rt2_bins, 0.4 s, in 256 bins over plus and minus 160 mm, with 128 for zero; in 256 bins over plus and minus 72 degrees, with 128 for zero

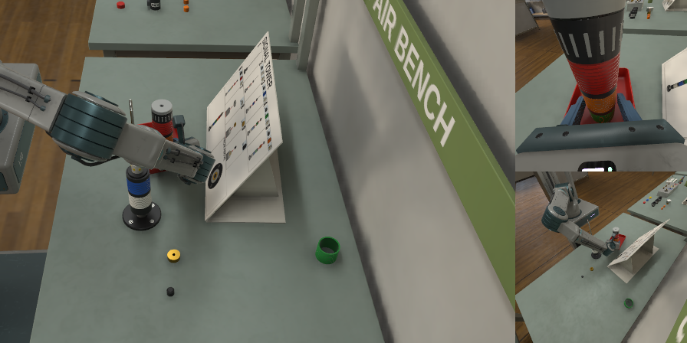R 461 104 41, -34 80 -50, 92 39 0, 59. Base. Camera 498 -909 1000, 15 68 -72, 99 -12 9

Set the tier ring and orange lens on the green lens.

0 128 128 136 128 128 128 125 128 128 128
